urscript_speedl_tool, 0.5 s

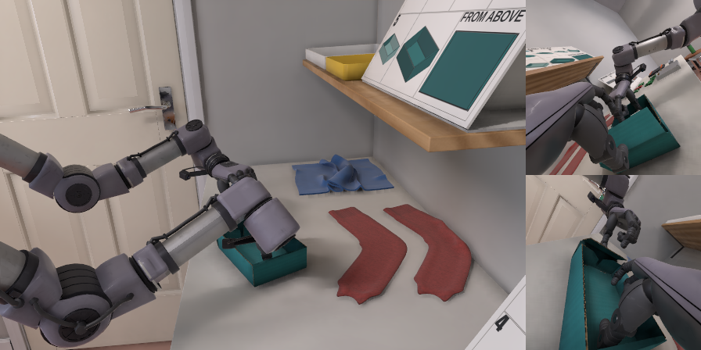R -18 471 780, 1 94 34, -1 -34 94, 42, tips 15 7 114, 24 84 119, 5 44 74, -11 40 66, -27 38 59. L -70 411 871, 35 80 -49, -46 61 65, 42, tips 15 -8 118, 24 -85 119, 5 -44 74, -11 -40 66, -27 -37 59. Base. Camera 490, -2 35 94, 100 6 0

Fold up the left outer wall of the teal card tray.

speedl(in_tool([0.000, 0.000, 0.000, 0.00, 0.00, 0.00]), a=5) # right
rq_move(117) # right
set_thumb([0.000, 0.000, 0.000]) # right
set_index([0.000, 0.000, 0.000]) # right
set_middle([0.000, 0.000, 0.000]) # right
set_ring([0.000, 0.000, 0.000]) # right
set_little([0.000, 0.000, 0.000]) # right
speedl(in_tool([-0.009, 0.100, -0.001, 0.00, 0.00, 0.00]), a=5) # left
rq_move(142) # left
set_thumb([0.004, -0.006, -0.002]) # left
set_index([0.000, 0.000, 0.000]) # left
set_middle([0.000, 0.000, 0.000]) # left
set_ring([0.000, 0.000, 0.000]) # left
set_little([0.000, 0.000, 0.000]) # left
set_base([0.000, 0.000, 0.000])
